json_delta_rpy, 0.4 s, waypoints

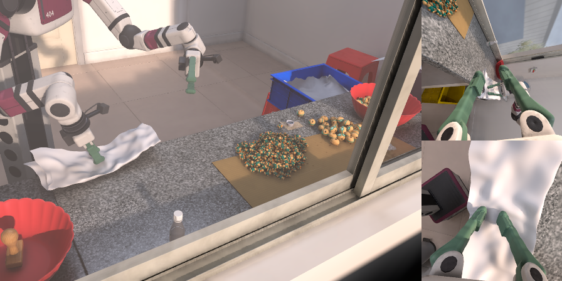R 382 -328 771, 17 33 -93, 70 -70 -13, 23. L 576 -59 899, 22 -95 -21, 5 -20 98, 30. Camera 845 -1125 1433, -15 82 -56, 97 23 8

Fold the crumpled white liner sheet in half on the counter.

{"right": {"position": {"x": 0.1, "y": -0.2, "z": 0.0}, "rotation": {"roll": 1.2, "pitch": 1.4, "yaw": 0.0}}, "left": {"position": {"x": 0.3, "y": -0.5, "z": -0.2}}}
